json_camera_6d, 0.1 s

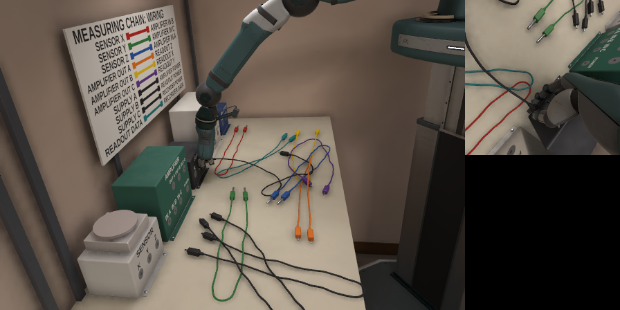R -80 13 1164, -3 41 91, -17 89 -41, 7, tips 14 35 124, 29 55 125, 2 59 124. Base. Camera 567, -9 -89 -44
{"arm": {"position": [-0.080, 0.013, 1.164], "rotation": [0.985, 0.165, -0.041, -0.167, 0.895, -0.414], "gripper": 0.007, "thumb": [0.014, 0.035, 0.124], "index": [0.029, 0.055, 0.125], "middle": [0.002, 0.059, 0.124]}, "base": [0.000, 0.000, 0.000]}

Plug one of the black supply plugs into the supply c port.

{"arm": {"position": [-0.090, 0.009, 1.167], "rotation": [0.983, 0.179, -0.048, -0.183, 0.891, -0.416], "gripper": 0.000, "thumb": [0.021, 0.071, 0.105], "index": [0.019, 0.037, 0.117], "middle": [0.005, 0.042, 0.116]}, "base": [0.000, 0.000, 0.000]}
